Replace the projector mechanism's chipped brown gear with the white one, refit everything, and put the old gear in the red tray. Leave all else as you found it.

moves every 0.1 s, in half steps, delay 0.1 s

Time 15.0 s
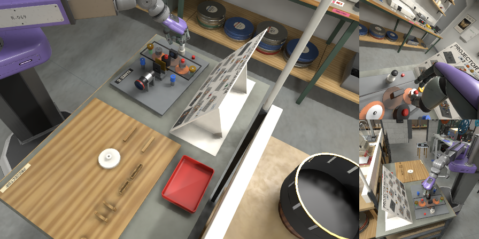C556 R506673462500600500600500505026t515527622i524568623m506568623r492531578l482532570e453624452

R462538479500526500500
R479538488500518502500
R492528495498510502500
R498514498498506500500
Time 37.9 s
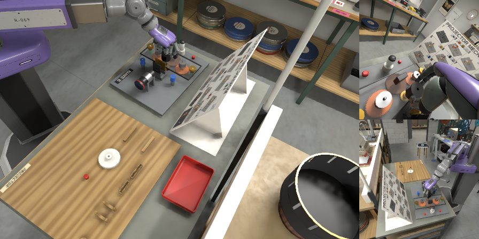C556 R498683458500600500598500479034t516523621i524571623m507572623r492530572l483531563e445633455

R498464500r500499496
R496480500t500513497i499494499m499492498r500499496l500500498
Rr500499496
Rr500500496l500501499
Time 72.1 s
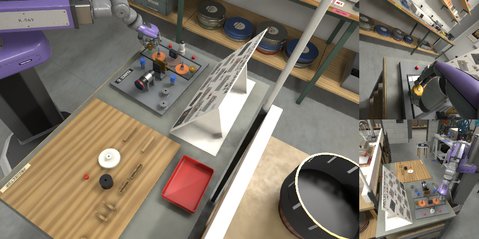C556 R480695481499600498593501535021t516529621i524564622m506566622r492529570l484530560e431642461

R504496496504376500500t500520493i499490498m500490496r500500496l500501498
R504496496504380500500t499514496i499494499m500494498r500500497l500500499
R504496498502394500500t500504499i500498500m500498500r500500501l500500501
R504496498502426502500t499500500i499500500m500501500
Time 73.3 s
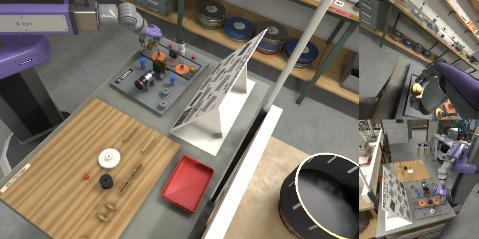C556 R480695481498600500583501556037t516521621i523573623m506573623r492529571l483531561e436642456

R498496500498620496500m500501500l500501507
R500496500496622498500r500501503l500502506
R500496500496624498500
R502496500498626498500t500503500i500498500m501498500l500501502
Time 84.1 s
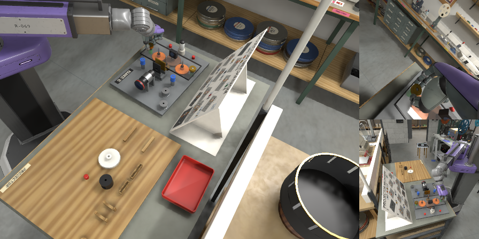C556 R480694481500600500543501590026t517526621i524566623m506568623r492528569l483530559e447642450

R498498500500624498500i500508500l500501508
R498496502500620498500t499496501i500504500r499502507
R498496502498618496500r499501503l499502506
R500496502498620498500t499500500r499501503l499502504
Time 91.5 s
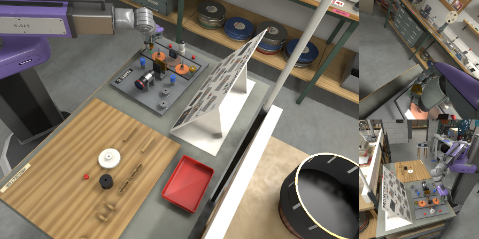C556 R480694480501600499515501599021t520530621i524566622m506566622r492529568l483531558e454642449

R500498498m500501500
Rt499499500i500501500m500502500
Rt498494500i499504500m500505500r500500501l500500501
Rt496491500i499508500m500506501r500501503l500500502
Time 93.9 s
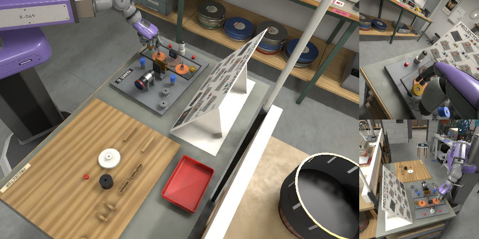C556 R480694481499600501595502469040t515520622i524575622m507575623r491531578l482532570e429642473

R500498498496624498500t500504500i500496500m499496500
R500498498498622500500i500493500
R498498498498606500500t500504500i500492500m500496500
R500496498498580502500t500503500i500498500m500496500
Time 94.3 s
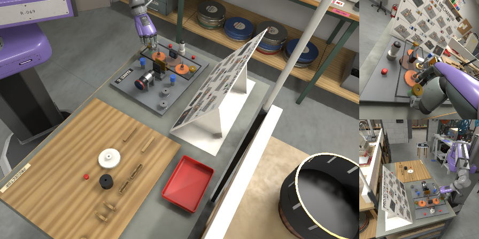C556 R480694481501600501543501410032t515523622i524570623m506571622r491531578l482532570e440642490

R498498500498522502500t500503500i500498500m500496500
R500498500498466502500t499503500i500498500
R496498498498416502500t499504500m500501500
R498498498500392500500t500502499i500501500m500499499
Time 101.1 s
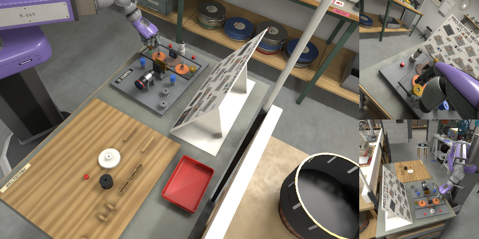C556 R480694481500600501590501456029t515525622i523569623m506569623r492532578l482532570e430642477

R500498496498510500500t500505499i500496500m500497499
R500498496498460500500t501512496i499493499m500494498r500499496l501500498
R498498496498420500500t502518494i499491498m500492497l501499496
R498498498500402500500t500516495i499493498r500499496l502499496
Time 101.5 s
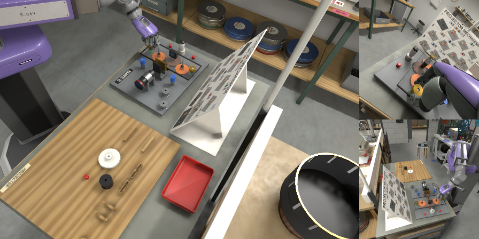C556 R480694481500600500590500457022t516528622i523564623m506566623r492531576l482532569e431642480

R500498496500394500500t499514496r500499496l502499496
R500498496502392500500t499511497r500499496l502500496
R502498494502392500500t499510497i500495499m499494498r500499496l501499496
R502498494502392500500m499495499r500499496l501499496
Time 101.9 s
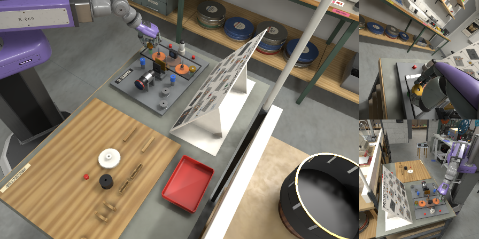C556 R480694481499600499597501526022t516528622i523564623m507565622r492530572l484531563e430641465

R502496496502392500500t498509497i500496499m500496499r500499496l500500497
R504496498502390500500t498508498r500499496
R504498498504392500500t498507498i499497500r500499496l500501499
R504498498504396500500t499505499i499498500m500498499r500500498
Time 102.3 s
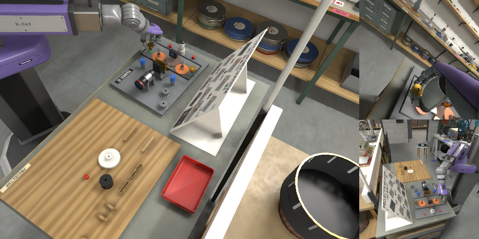C556 R480694481500600498556501583022t516527622i524564623m507565623r492529568l483530559e441641453

R502498498502410500500t500502500i500499500m499500500r500500501l500500501
R504498498502430502500t500500499i500500499m500501500
R502498500500462502500t500500499i500500499m500501500
R502498500500484502500t499499500i500501500m500501500
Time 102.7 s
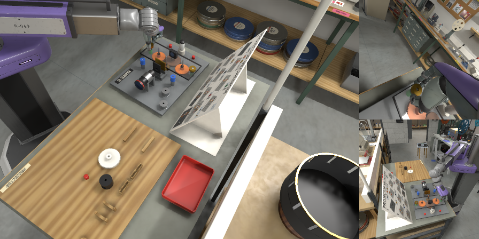C556 R480694481501600500504500600024t517526622i525565623m506566623r492529568l483530559e456642449

Rt499499500i500501500m500502500
Rt499497500i500503500m500504500
Rt499493500i499509500m500508500r500501503l500500504
Rt499495500i499508500l500499505
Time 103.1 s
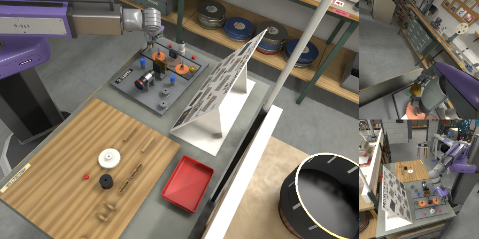C556 R481694481500600500501500600030t516524622i525568623m506570623r492529569l483530559e459642450

R498498498r499501503l499501508
Rr499501503
R498498498500518500500r499501503l500501503
R498498498500540500500r500501503l500501502
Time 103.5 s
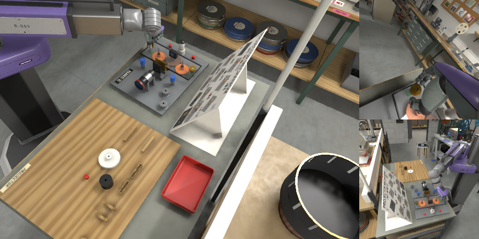C556 R481693481500600500502500600040t515520622i524575623m506575623r491530574l482531567e459642449

R496498498500568500500r500501503l500501502
R496498498500588498500l500501502
R496498500500600498500l500501502
R498498500500604498500l500501502
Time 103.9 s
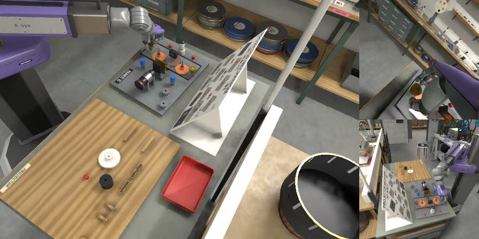C556 R480694480499600499548501588041t515520622i524575623m506575623r491531577l482532569e448641450

R498498500500606498500
R498498498500604498500m500499500
R498498500500604498500t500504500i500496500m500496500
R500498500500604498500t500505500i500495500m500495500
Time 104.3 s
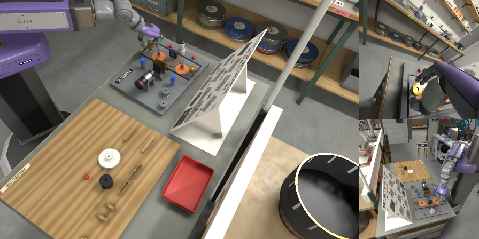C556 R480694480498600500593501536040t515520622i524575623m506575623r491531578l481532570e433641458

R500498500498594496500m500495500
R500498498498578496500t500504500i500495500m500495500
R500498498498536498500t500504500i500495500m500496500
R500498498498484500500
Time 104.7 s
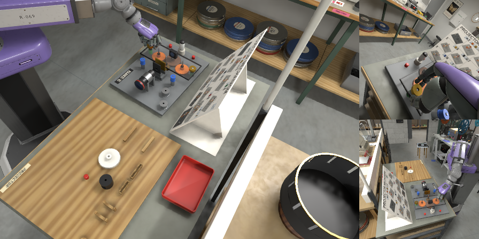C556 R480694481500600501598500479028t516525622i524569623m506568623r491531578l481532570e429642472

R498498498498438500500t500501500i500499500
R498498498500412500500t500509497i499497499m500496498r500499498l501500499
R500498496500400500500t501517494i499492498m500491497r500499496l501499496
R500498496502396500500t502522491i499489497m499489495l502499496
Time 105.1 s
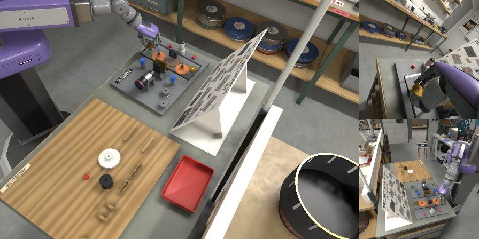C556 R480694481499600499598501520023t516528621i523566623m506566622r491531577l482532569e429641466

R500498498502394500500t502520493m499489496r500499496l502500496
R502496498502394500500t501520493i498489498m499488496r500499496l502500496
R502498498502394500500r500499496l501499496
R502498498502394500500t500519494i498491498m500490496l501500497
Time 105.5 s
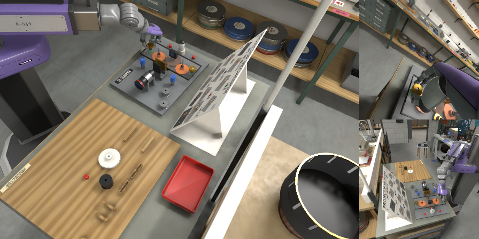C556 R480694481500600499562501579021t517529621i524564623m505565622r492530573l483532563e439641453

R502500498502404500500t500509498i500496499m500496499r500500499l500500501
R502500498502420502500t499500500i501500500m500501500r500501502
R500500498502460502500t499500500i500501500
R500500498502502502500t499500500m500501500
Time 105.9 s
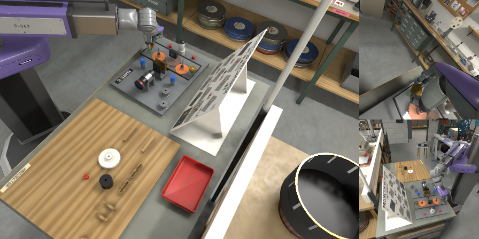C556 R480694481501600499507500600023t518527622i524565623m505566623r492530573l483531563e455642449

R498500498500538502500t499500499i500501499m500501499
R498498498500556500500t498501500i500499500m501500500r500501505l499501507
R498498500500560500500t499510498i499495499m501495499r500500503l499501506
R498498500500552498500t500518495i498490499m500491498r500499498l500500501
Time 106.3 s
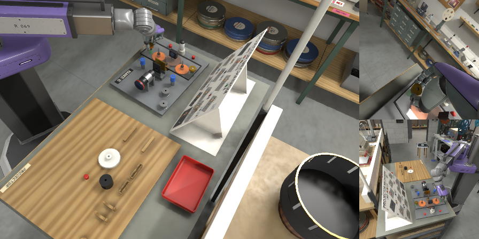C556 R480694481500600500532500595025t516527622i524566623m506567622r492531576l483532567e452642449

R498498500500532498500t502524491i498487497m499488495l501499496
Rm499489496r500499496
R500498498500504500500t502522492i499489497r500499496l501500496
Rt502520493i499491498m500491497r500499496l501500496
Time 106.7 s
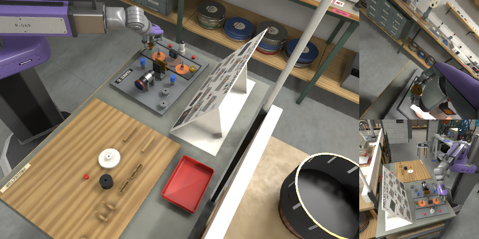C556 R480694481500600500550500587021t516529622i524564623m505565622r492530573l483531564e444642451

Rt502519494r500499496l501500496
Rt502517494i498492498m500492497r500499496l501500496
R500498498500492500500t502515496i498493499m500493498r500499496
R500498498500480500500t502513496i499494498m500494498r500499496l500500498
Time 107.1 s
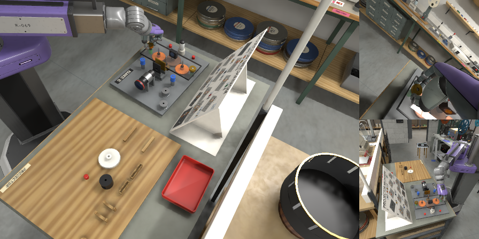C556 R480694481500600500550500587021t516528622i524564623m506565623r492528568l484531559e444642451

R500498498500472500500t501511497i499495499m500495498
R500496500500468500500t500509498i499495499m500496499r500500497l500500499
R498496500500468500500t499507498i499497499m500498499r500501498l500500501
R498494500500470500500t499506498i500498499r499502500l500500503
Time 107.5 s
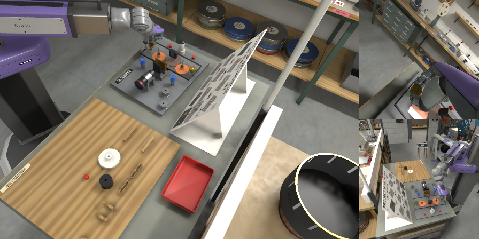C556 R480694481500600499533501594022t518528622i523565623m506565623r492528565l483531557e449642450

R498494500502472500500t498505499m501500500r499502502l500500505
R498492498502476500500r499501503l500500505
R500490498500484500500t497506499m500499500r500500503l500500505
R500486500t496505499
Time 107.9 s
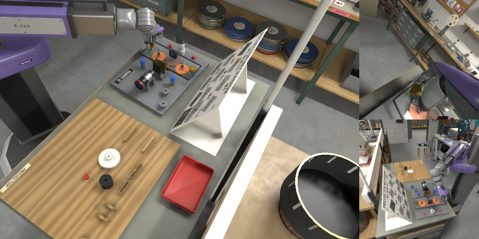C556 R480693481500600500516500599023t519527623i524565623m506565623r492529569l483531561e453641449

R500486500t496504498i500498499r500500501l501501503
R498484500500498500500t496504499i500499500m500499500r500501501l501501503
R498482500t498504499r500501502
R498480500i500498500l500500503
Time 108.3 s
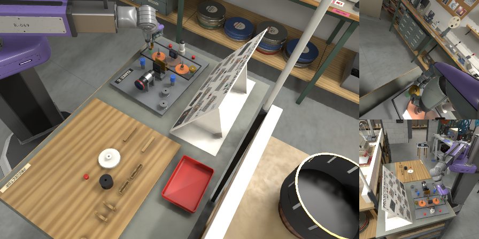C556 R480691481500600500514500599021t515529622i524564623m506565623r492530572l483531564e455640449

R500480500i500501500m500501500r499501503
R500482500r499501503l500500502
R500488500r500501503l500501502
Rl500501502
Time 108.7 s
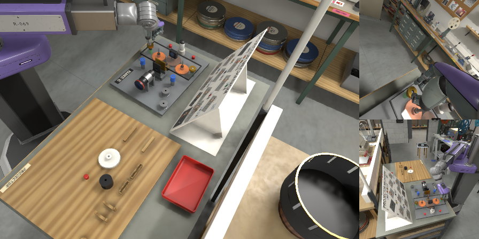C556 R480687481500600500514500599020t515530622i524565623m506565623r491531576l482531567e455637449

Rr500500502l500501502
R498498498r500500501l500501503
hold
R498498498500508500500t500498500i500502500m500502500
R500498498500532500500t500494500i500505500m500505500
R500500498500562500500t500491500i500508500m500508500
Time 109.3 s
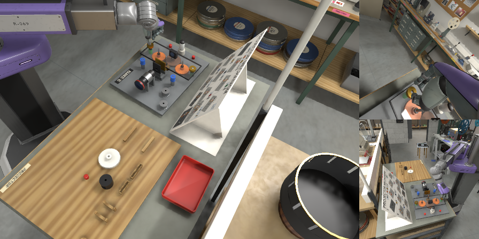C556 R480687481500600500515500599021t515530622i524566623m506566623r491532578l482532570e455636449

R498498498500590500500t500492500i500508499m500508500
R498496498500608498500i500505499m500505500
R498496498500616498500
R498496500500618498500
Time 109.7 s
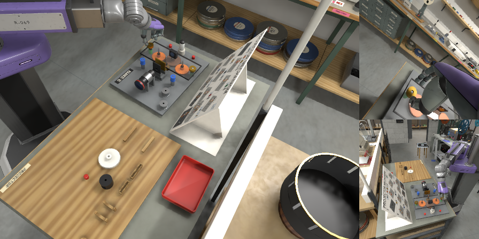C556 R480687481499600499564501577038t515521622i524574623m506575623r492532578l482532570e441636452

R498496500500618498500
R498496500498618496500
R500496500498618496500
R500496500498620498500
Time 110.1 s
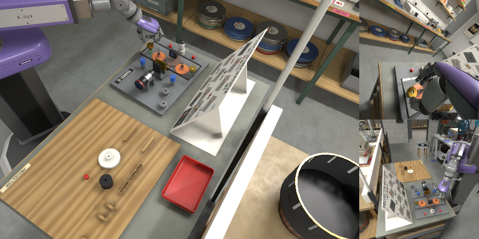C556 R480687481498600501599502510040t515520622i524575623m506575623r492532578l482532570e430636466

R500496500498618498500
R500498498496618498500
R500498498496620500500
R500498498498614500500
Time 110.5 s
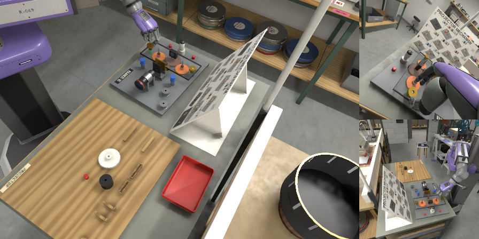C556 R480687481500600501576501436040t515520622i524575623m506575623r492532578l482532570e434636484

R498498500498598502500
R498498498498574502500
R498498498498542502500
hold
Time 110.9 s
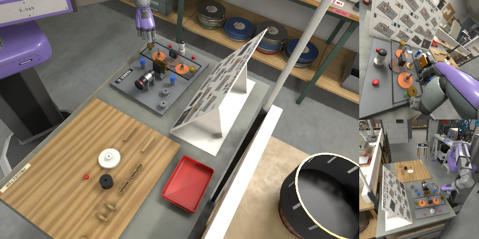C556 R480687481501600501521501402040t515520622i524575623m506575623r492532578l482532570e448636495

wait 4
R500498498
hold
hold
R500514496
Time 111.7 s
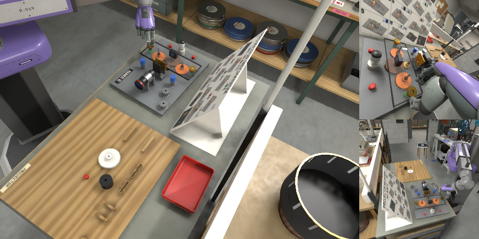C556 R480687481500600500514500401040t515520622i524575623m506575623r492532578l482532570e450636496

R500526496t500502500m500498500
R500532496t500505500i500496500m500495500
R498526496t500505500i500492500m500495500
R498516496t500504500i500496500m500495500
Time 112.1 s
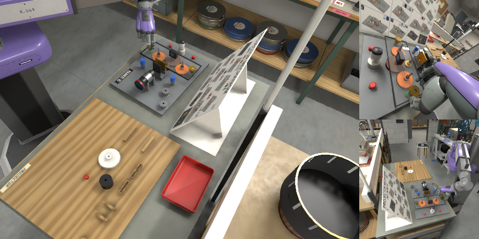C556 R480691481500600500514500401036t515522622i524574623m506573623r492532578l482532570e450640495

Rt500504500i500496500m500495500
Ri500497500
Rt500504499i499499500m500498499r500499499
Rt501512496i499496499m500496498r500499496l501499497
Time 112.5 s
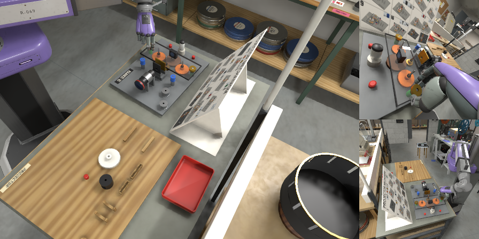C556 R480693480500600500514500401026t515526622i524567623m506567623r492532578l482532570e450641495

R500498498500486500500t502520493i499492498m500491496l501499496
R500498498500460500500t502522492i499491498m500491496r500499496
R500498498500428500500t502522492i499490498m500489496r500499496l501499496
R500500496500400500500r500499496l501500496
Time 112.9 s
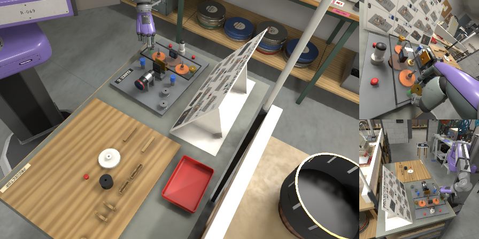C556 R480693481500600500525500403022t516529621i523565622m506565622r492531575l483531566e447641494

R500500496500384500500r500499496l501500496
R498500496502378498500t496521492m500491497r500499496l501500496
R498500498502376498500t491519493i499492498m500494498r500499496l501500496
R500500498502376498500t487515494i499492498m500495498r500499496l501500496
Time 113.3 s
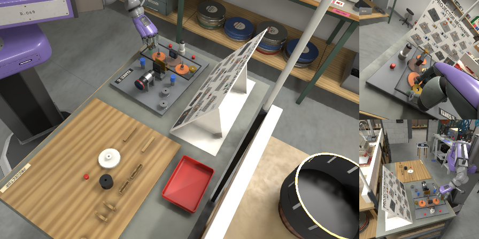C556 R480694481499600500582501442018t525531621i523565623m506563621r492529570l483531561e433641482

R500500496502376498500t483510496i499494498m501495498r500499496l500500497
R497498492502378498500t490505498i500498499m501496498r500500496
R497498488502380498500t489501500i500501500m501497499
R501498486502380498500t489501501i500501501m500495499r500500497
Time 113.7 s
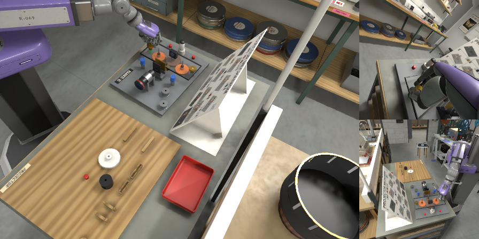C556 R480694482499600499598501520010t527538618i523560621m506565622r492528566l483531557e430641465

R503498490504384500500t494501500i500499500m500497499r500500499
R503498490504400500500t498499500m500499500r500500501
R503498490502434500500t497497500m500501500
R503500490502478500500i500499500m500501500
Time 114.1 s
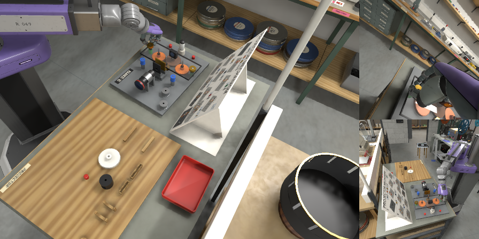C556 R480694482500600499558501581007t532541617i523563622m506565622r492528565l483531556e442642452

R501500492502516500500t495493503i500500499m500502500
R501500492502538500500t495492503
R502500494500544500500t481488506i500504501r499503512l499501514
R502498494500540500500t483496504i499500501m500496499r499503510l499501513
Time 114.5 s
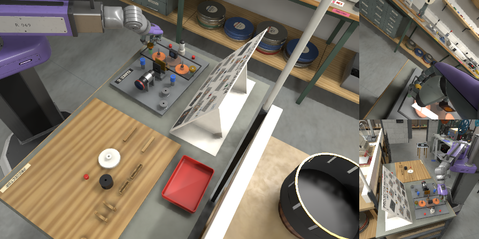C556 R480694481500600500559500581009t534542616i524564622m506567622r492528566l483531557e442642452

R502498494500530500500t485506500i499494500m500492498r500501504l500501507
Rt489515494i499490497m500489496r500499496l501500497
R503500492t489511496i499493498m500491497
Rt488507498i499496499m499492498r500499496l501500496
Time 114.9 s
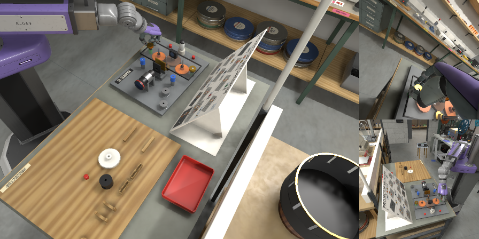C556 R480694481500600500574500567011t529539619i523563622m506566622r492530574l483531566e437642454

Rt488504500i500498500m499494499r500499496l501500496
Rt487502500i500498500m500495499r500499496l501500496
R503500492500496500500t487500501i500499500m500496499r500499496l501500497
R503500492500484500500t487499501m500497499r500500497l500500499
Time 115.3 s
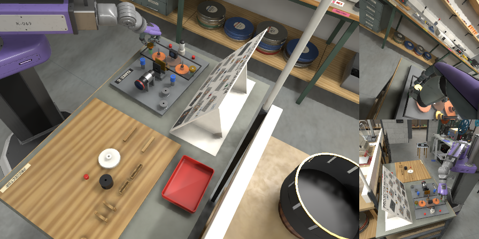C556 R479694481500600500574500567012t529538620i524564623m506566623r492529570l483531560e437642454

R503498492498474500500t487498501i500501500r500501498l500500502
R505496492500470498500t487497501m500498499r500501501l500500504
R505496492500468498500r500501503l500500505
R505496490500468500500t486496501r500501503l500500505
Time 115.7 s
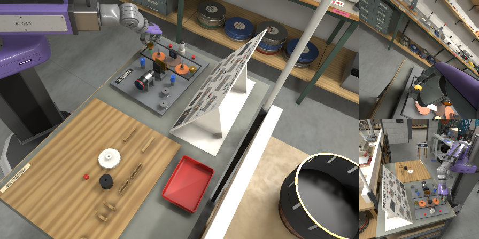C556 R479693482500600500564500577013t529538620i524565623m506566623r492529568l483531560e440641453

R505494492500470500500r499501503l500501505
R504494496500474500500t491501500m500498500
R504492496500480500500r500500502l500501503
R506492494r500500501l500500503
